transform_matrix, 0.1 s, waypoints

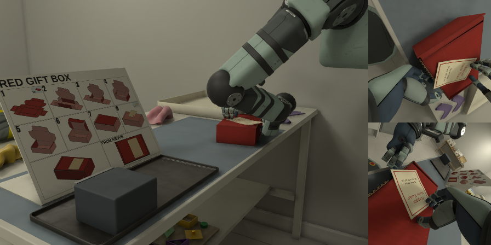R 479 -44 857, 1 2 -100, -20 98 2, 37, tips 13 15 105, 18 65 105, 4 65 105, -11 66 102. L 357 -46 849, 70 -71 0, 0 0 100, 16, tips 13 -20 104, 13 -60 105, 5 -37 62, -8 -34 55. Base. Camera -219 1002 1123, 66 -72 -23, -74 -67 1
right matrix: -0.980 -0.198 0.012 0.479 -0.197 0.980 0.018 -0.044 -0.015 0.015 -1.000 0.857; gripper: 0.037; thumb: 0.013 0.015 0.105; index: 0.018 0.065 0.105; middle: 0.004 0.065 0.105; ring: -0.011 0.066 0.102
left matrix: 0.713 0.001 0.701 0.357 0.701 0.005 -0.713 -0.046 -0.004 1.000 0.002 0.849; gripper: 0.016; thumb: 0.013 -0.020 0.104; index: 0.013 -0.060 0.105; middle: 0.005 -0.037 0.062; ring: -0.008 -0.034 0.055
base: 0.000 0.000 0.000

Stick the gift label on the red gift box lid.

right matrix: -0.981 -0.192 -0.005 0.477 -0.192 0.981 0.000 -0.046 0.004 0.001 -1.000 0.847; gripper: 0.046; thumb: 0.013 0.011 0.105; index: 0.017 0.066 0.105; middle: 0.002 0.072 0.107
left matrix: 0.720 -0.002 0.694 0.364 0.694 -0.003 -0.720 -0.053 0.003 1.000 -0.001 0.848; gripper: 0.017; thumb: 0.013 -0.019 0.104; index: 0.013 -0.059 0.105; middle: 0.005 -0.037 0.060; ring: -0.008 -0.034 0.054
